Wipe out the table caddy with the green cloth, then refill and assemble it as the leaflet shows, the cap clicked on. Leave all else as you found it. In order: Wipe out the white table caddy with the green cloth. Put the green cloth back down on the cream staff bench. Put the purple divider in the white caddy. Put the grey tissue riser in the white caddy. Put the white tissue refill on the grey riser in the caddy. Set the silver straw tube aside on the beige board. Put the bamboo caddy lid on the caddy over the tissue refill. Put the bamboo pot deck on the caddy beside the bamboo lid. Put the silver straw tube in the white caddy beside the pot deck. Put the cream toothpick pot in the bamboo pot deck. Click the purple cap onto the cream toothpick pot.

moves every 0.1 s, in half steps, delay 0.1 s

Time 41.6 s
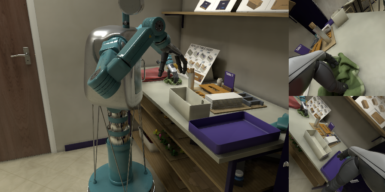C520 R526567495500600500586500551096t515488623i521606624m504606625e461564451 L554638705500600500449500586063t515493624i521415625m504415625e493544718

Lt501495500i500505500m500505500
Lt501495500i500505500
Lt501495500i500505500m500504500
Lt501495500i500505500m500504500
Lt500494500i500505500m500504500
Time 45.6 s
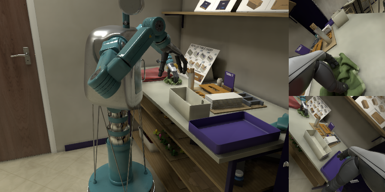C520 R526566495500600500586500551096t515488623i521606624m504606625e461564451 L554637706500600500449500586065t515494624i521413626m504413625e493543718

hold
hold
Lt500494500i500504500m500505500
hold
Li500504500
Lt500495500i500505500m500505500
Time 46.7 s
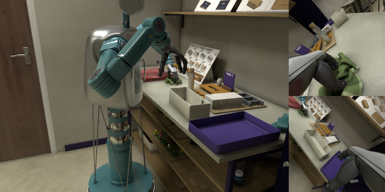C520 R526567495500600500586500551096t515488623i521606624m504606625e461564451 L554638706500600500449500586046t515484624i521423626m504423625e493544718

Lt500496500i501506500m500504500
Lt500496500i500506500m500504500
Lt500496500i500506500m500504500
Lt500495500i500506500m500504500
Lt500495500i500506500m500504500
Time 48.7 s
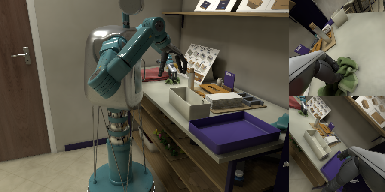C520 R526567495500600500586500551096t515488623i521606624m504606625e461564451 L554638706500600500449500586001t515465625i522449626m504449626e493543718

Lt505461481i495525487m501513493
L500502500t505461480i493522488
Li495524487m502513493
hold
hold
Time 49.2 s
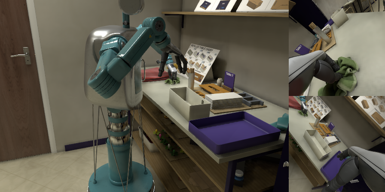C520 R526567495500600500586500551096t515488623i521606624m504606625e461564451 L554638706500600500449500586000t514463625i522451625m507449626e493544718

hold
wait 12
Le493510503
L500500500
L500478500
L498450501e471486503
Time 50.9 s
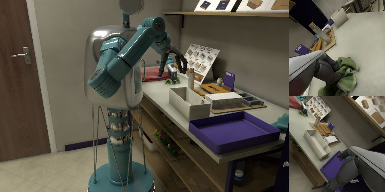C520 R526567495500600500586500551096t515488623i521606624m504606625e461564451 L554638706500600500449500586000t514463625i522451625m506449626e492545718

L500418500
L500396500
L499386498
L501384491
L496396469500504500500
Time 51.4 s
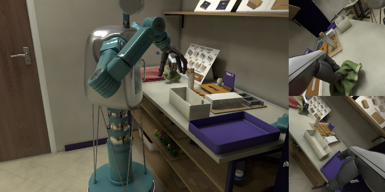C520 R526566495500600500586500551096t515488623i521606624m504606625e461564451 L554617706500600500449500586000t514463625i522451625m506449626e482538718

L491410441500506500500
L487438415499508503500
L486466396499512503500
L485484387498512501500
L484488386497512499500
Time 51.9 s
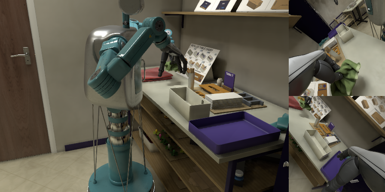C520 R526567495500600500586500551096t515488623i521606624m504606625e461564451 L552597689499600501455499589000t514463625i522451625m506449626e476531717

L484488384497512499500
L485490383498512501500
L488490384498512501500
L491490385498512501500
L494490384500512500500
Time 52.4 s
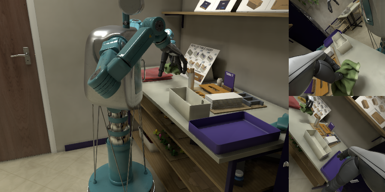C520 R526567495500600500586500551096t515488623i521606624m504606625e461564451 L548594659499600501464499593000t514463625i522451625m506449626e482533718

L498490382499512498500
L501490383497508499500
L505488384498506501500
L508488385
L511490383
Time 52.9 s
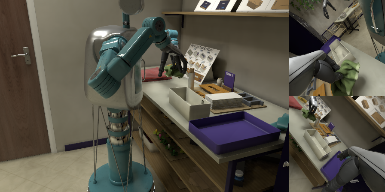C520 R526566495500600500586500551096t515488623i521606624m504606625e461564451 L548591629500600501473499596000t514463625i522450625m506449626e509552714

L516490384
L518490383
L520490384499502498500e595522388
L523490385
L526490386
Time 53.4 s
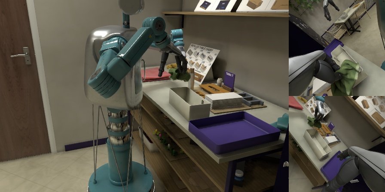C520 R526566495500600499586501551096t515488623i521606624m504606625e461564451 L552589598499600501474499596000t514463625i522450625m506449626e540567688

L526490386
L526490386
L526492386
L526494388497502499500
L526498393
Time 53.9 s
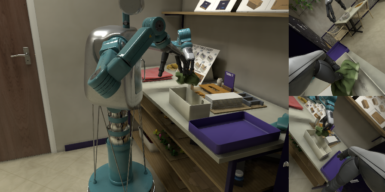C520 R526567495500600499586501551096t515488623i521606624m504606625e461564451 L559586569500600501474499597000t514463625i522450625m506449626e554566658

L520514421
L513532456
L507532484
L503518497
hold
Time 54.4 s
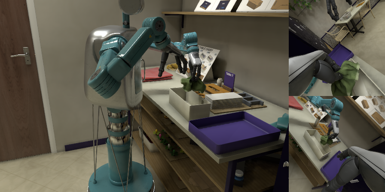C520 R526567495500600500586500551096t515488623i521606624m504606625e461564451 L563590552500600501475499597000t514463625i522450625m506449626e555567642

hold
hold
hold
hold
hold
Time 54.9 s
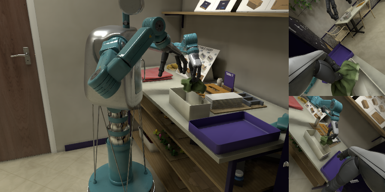C520 R526567495500600500586500551096t515488623i521606624m504606625e461564451 L564591551500600500475500597000t514463625i522450625m506449626e555568643

hold
hold
hold
hold
hold
